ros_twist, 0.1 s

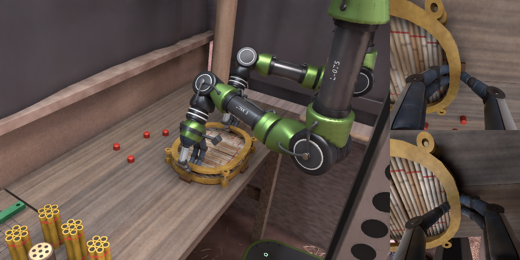R 371 -101 50, 0 0 -100, -9 -100 0, 15, tips 0 -16 144, 12 16 145, -12 16 146. L 392 165 50, 0 0 -100, 15 99 0, 16, tips 0 17 145, 12 -17 146, -12 -16 146. Base. Camera 63 909 675, 34 -78 -53, -90 -43 5

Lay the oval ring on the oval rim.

right_twist: {linear: {x: 0.000, y: 0.002, z: -0.009}, angular: {x: 0.00, y: 0.00, z: 0.00}}
right_gripper: {position: 0.000}
right_thumb: {thumb_x: 0.000, thumb_y: 0.000, thumb_z: 0.000}
right_index: {index_x: 0.000, index_y: 0.000, index_z: 0.000}
right_middle: {middle_x: 0.000, middle_y: 0.000, middle_z: 0.000}
left_twist: {linear: {x: 0.001, y: 0.001, z: -0.013}, angular: {x: 0.00, y: 0.00, z: 0.00}}
left_gripper: {position: 0.001}
left_thumb: {thumb_x: 0.000, thumb_y: 0.000, thumb_z: 0.000}
left_index: {index_x: 0.000, index_y: 0.000, index_z: 0.000}
left_middle: {middle_x: 0.000, middle_y: 0.000, middle_z: 0.000}
cmd_vel: {linear: {x: 0.000, y: 0.000}, angular: {z: 0.00}}
